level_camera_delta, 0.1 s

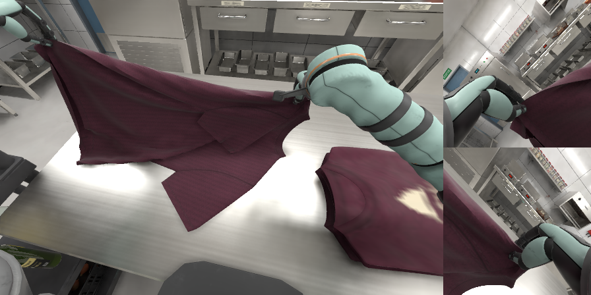R 182 319 381, 4 98 21, 20 -22 96, 0, tips 13 37 102, 17 48 105, 5 48 105. L -403 172 440, 9 90 44, -18 44 -88, 0, tips 14 -36 103, 18 -48 105, 4 -47 105. Base. Head 12 42. Camera 468, -3 81 59, 100 4 0

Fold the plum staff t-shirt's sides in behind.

R495474486504500499500t504526484i500478489m499489494 L495471485503500500500t504470482i499524488m500512494
